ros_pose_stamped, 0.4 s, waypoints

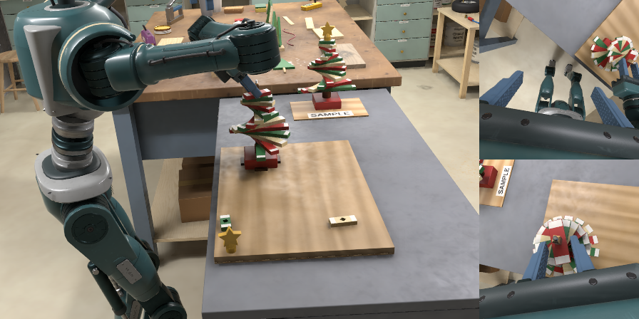R 431 -122 235, 57 -4 -82, -7 -100 0, 36. L 402 112 430, 0 0 -100, 0 -100 0, 110. Base. Camera -139 -1273 708, 36 81 -47, 90 -44 -7
right_pose: {position: {x: 0.4307, y: -0.1219, z: 0.2345}, orientation: {x: 0.954, y: -0.033, z: 0.297, w: 0.013}}
right_gripper: {position: 0.0360}
left_pose: {position: {x: 0.4015, y: 0.1116, z: 0.4304}, orientation: {x: 1.000, y: 0.001, z: 0.000, w: 0.000}}
left_gripper: {position: 0.1100}
base: {forward: 0.0000, left: 0.0000, turn_left: 0.000}

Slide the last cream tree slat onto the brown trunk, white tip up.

right_pose: {position: {x: 0.4181, y: -0.1402, z: 0.2794}, orientation: {x: 0.956, y: -0.041, z: 0.290, w: 0.016}}
